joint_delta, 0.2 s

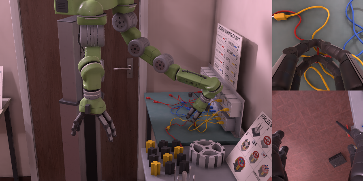R joints 63 5 88 23 111 158 44, 297 -618 297, 0 0 -100, 100 7 0, 126, tips 18 -74 147, 18 74 147, -18 74 147, -18 -74 147. L joints -8 35 18 29 52 -139 -41, 514 141 53, -44 9 -89, 21 98 0, 0, tips 18 2 147, 18 -7 148, -18 -4 147, -18 4 146. Torso joints 822. Base. Camera 847 -1629 918, -33 87 -37, 93 36 1

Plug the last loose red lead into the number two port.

L495493508506501497497500t500468477i500546463m500541467r500461469 B500500500
